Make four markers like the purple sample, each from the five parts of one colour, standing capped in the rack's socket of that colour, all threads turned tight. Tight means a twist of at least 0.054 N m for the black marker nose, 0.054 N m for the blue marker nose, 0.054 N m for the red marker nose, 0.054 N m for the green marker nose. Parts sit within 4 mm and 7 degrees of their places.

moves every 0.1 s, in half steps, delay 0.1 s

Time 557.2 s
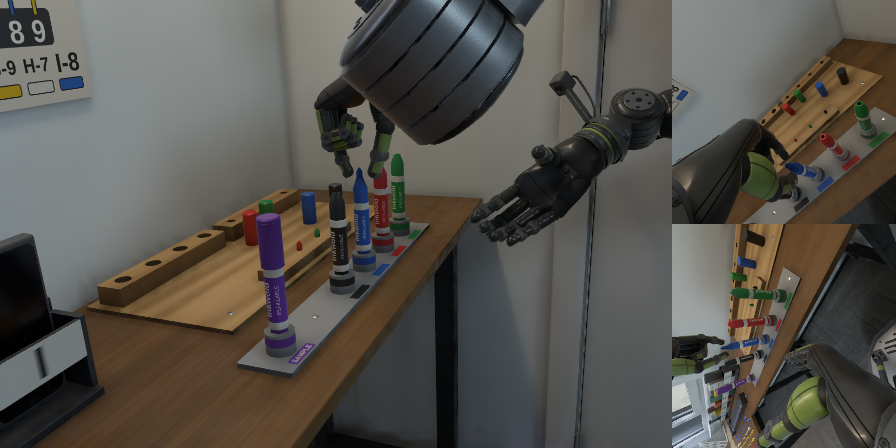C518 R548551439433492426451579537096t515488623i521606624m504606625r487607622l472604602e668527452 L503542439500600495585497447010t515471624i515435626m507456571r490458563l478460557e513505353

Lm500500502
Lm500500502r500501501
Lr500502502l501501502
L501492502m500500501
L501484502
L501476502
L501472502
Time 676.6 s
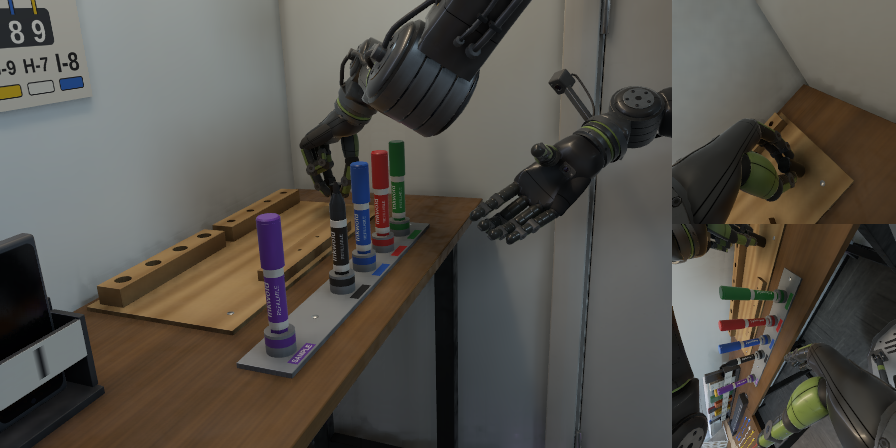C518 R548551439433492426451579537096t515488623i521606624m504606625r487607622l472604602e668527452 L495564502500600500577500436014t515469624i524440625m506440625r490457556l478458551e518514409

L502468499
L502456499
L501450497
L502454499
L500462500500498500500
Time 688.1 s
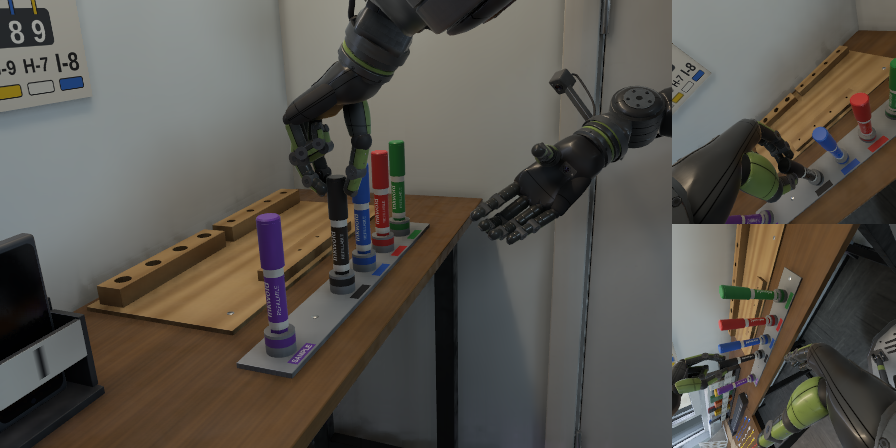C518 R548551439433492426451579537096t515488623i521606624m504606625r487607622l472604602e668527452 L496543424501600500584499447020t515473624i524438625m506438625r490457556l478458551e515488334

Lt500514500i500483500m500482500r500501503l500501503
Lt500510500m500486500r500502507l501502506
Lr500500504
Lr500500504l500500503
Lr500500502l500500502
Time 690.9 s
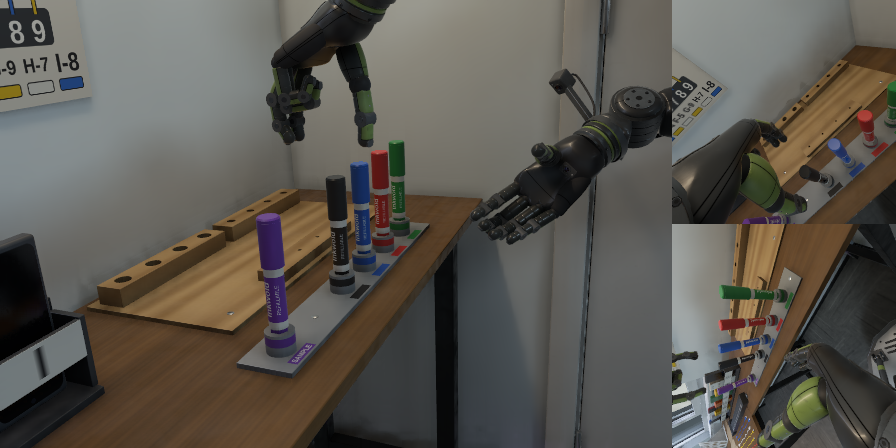C518 R548551439433492426451579537096t515488623i521606624m504606625r487607622l472604602e668527452 L493526422500600500581500442081t515501624i524406625m507406625r490460566l478461560e509471331

L482464477500510500500
L476464469500510500500
L471466463499508503500
L470466465499508503500
L473468468500508500500
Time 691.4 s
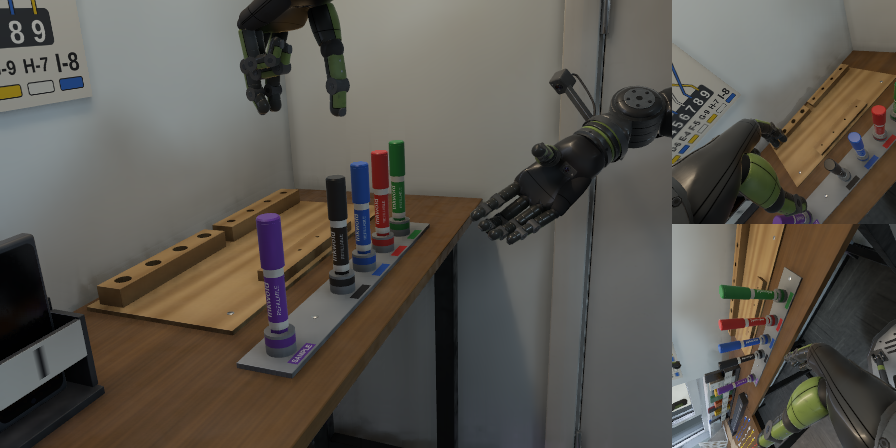C518 R548551438433492426451579537096t515488623i521606624m504606625r487607622l472604602e668527452 L488518414500600500576500435081t515501624i524406625m507405625r490460566l478461560e519476324

L474470470500508500500
L477474473500508500500
L482478477498506501500
L489486485498504501500e510498493
hold
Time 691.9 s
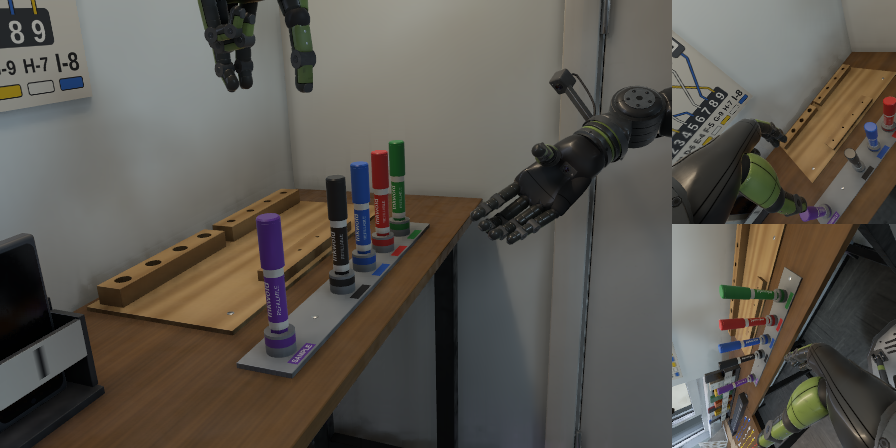C518 R548551439433492426451579537096t515488623i521606624m504606625r487607622l472604602e668527452 L481511406500600500572500430081t515501624i524406625m507405625r490460566l478461560e526480321

hold
hold
hold
hold
hold
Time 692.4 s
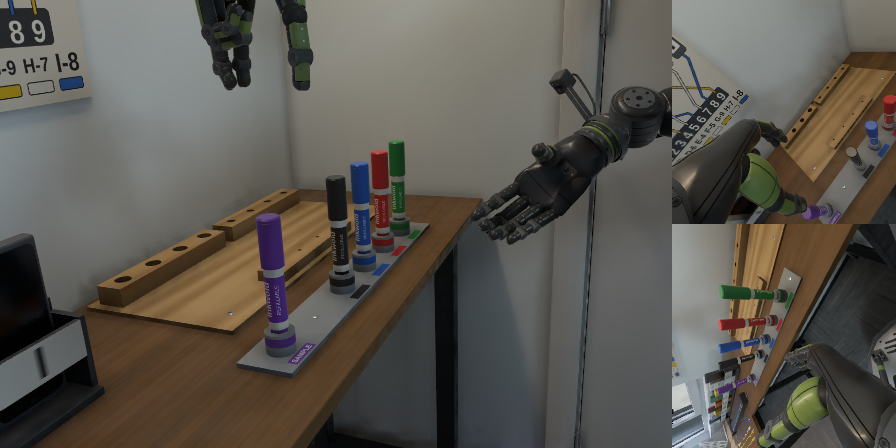C518 R548551439433492426451579537096t515488623i521606624m504606625r487607622l472604602e668527452 L481511406500600500571500430081t515501624i524406625m507405625r490460566l478461560e527480320

hold
hold
hold
hold
hold
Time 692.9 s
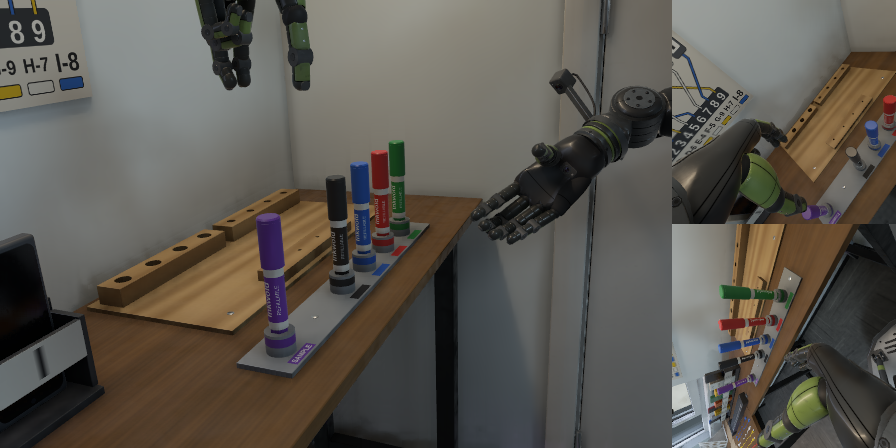C518 R548551439433493426451579537096t515488623i521606624m504606625r487607622l472604602e668527452 L481511406500600500571500430081t515501624i524406625m507405625r490460566l478461560e527480320

done
